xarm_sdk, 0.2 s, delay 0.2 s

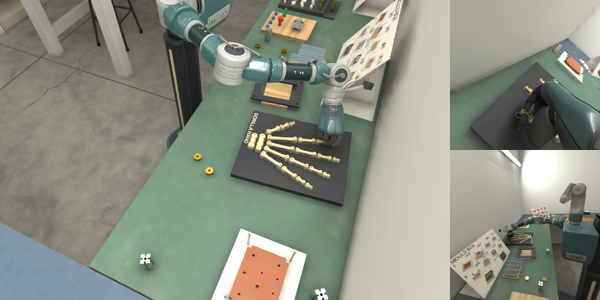R 710 -127 33, 7 6 -100, 54 -84 -1, 0, tips 18 35 106, 19 56 108, 7 44 67, -10 41 60, -22 40 54. Base. Camera 845 -867 877, -38 47 -80, 79 62 -1
arm.set_servo_cartesian([709.6, -126.9, 33.3, -179.4, -5.1, 32.4])
arm.set_gripper_position(0)
arm.move_thumb(18.0, 35.1, 106.0)
arm.move_index(18.7, 55.6, 107.6)
arm.move_middle(6.7, 43.6, 66.6)
arm.move_ring(-9.7, 41.1, 59.6)
arm.move_little(-21.5, 40.4, 53.9)
base.move(0.0, 0.0, 0.0)

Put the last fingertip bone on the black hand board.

arm.set_servo_cartesian([709.2, -125.5, 28.3, -179.5, -5.1, 31.8])
arm.move_thumb(18.4, 37.4, 105.7)
arm.move_index(19.6, 53.1, 106.7)
arm.move_middle(6.6, 43.6, 66.6)
arm.move_ring(-9.8, 41.2, 59.5)
arm.move_little(-21.1, 40.4, 54.3)
base.move(-0.1, -0.1, 0.0)
